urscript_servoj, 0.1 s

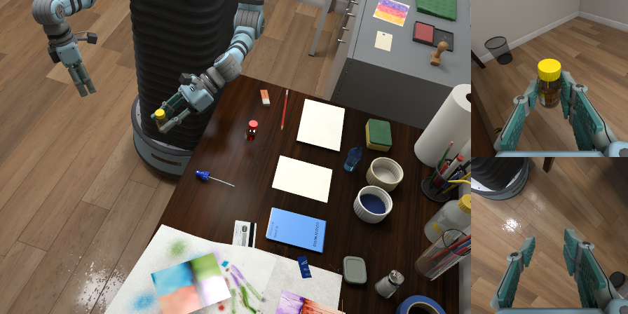R joints 45 -4 62 13 -106 54, 503 -126 797, 0 25 -97, 74 65 17, 44. L joints 18 8 83 49 -58 127, 545 137 794, 65 -54 -53, -66 -75 -5, 31. Torso joints 297. Camera 1280 483 1712, -60 -11 -79, -31 95 11
servoj([0.7840, -0.0644, 1.0799, 0.2184, -1.8457, 0.9348]) # right
rq_move(162) # right
servoj([0.3084, 0.1451, 1.4529, 0.8545, -1.0088, 2.2210]) # left
rq_move(188) # left
set_torso([0.297])

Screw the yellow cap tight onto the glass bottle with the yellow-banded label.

servoj([0.7833, -0.0640, 1.0816, 0.2204, -1.8450, 0.5020]) # right
servoj([0.2324, 0.2306, 1.5571, 0.7876, -0.8428, 2.4642]) # left
rq_move(208) # left
